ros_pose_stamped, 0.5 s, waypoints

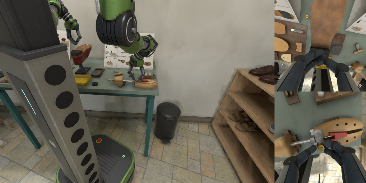R 357 -116 861, 1 0 -100, 33 -94 0, 18, tips 0 -18 145, 12 17 147, -12 17 146. L 310 366 1027, 0 0 -100, 54 -84 0, 0, tips 0 0 142, 12 0 145, -12 -2 145. Base. Camera -292 -503 1265, 72 42 -56, 52 -86 2
right_pose: {position: {x: 0.3575, y: -0.1163, z: 0.8606}, orientation: {x: 0.986, y: 0.169, z: 0.004, w: 0.001}}
right_gripper: {position: 0.0184}
right_thumb: {thumb_x: 0.0000, thumb_y: -0.0184, thumb_z: 0.1452}
right_index: {index_x: 0.0115, index_y: 0.0172, index_z: 0.1466}
right_middle: {middle_x: -0.0115, middle_y: 0.0168, middle_z: 0.1461}
left_pose: {position: {x: 0.3105, y: 0.3664, z: 1.0269}, orientation: {x: 0.960, y: 0.280, z: -0.001, w: 0.001}}
left_gripper: {position: 0.0000}
left_thumb: {thumb_x: 0.0000, thumb_y: 0.0003, thumb_z: 0.1423}
left_index: {index_x: 0.0115, index_y: -0.0005, index_z: 0.1449}
left_middle: {middle_x: -0.0115, middle_y: -0.0015, middle_z: 0.1446}
base: {forward: 0.0000, left: 0.0000, turn_left: 0.000}

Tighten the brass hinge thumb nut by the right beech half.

right_pose: {position: {x: 0.3573, y: -0.1182, z: 0.8610}, orientation: {x: 0.886, y: 0.464, z: 0.001, w: 0.000}}
right_gripper: {position: 0.0185}
right_thumb: {thumb_x: 0.0000, thumb_y: -0.0185, thumb_z: 0.1451}
right_index: {index_x: 0.0115, index_y: 0.0168, index_z: 0.1465}
right_middle: {middle_x: -0.0115, middle_y: 0.0169, middle_z: 0.1461}
left_pose: {position: {x: 0.3106, y: 0.3665, z: 1.0268}, orientation: {x: 0.960, y: 0.280, z: -0.001, w: 0.001}}
left_gripper: {position: 0.0006}
left_thumb: {thumb_x: 0.0000, thumb_y: -0.0192, thumb_z: 0.1296}
left_index: {index_x: 0.0115, index_y: 0.0168, index_z: 0.1352}
left_middle: {middle_x: -0.0115, middle_y: 0.0149, middle_z: 0.1356}
base: {forward: 0.0000, left: -0.0002, turn_left: 0.000}
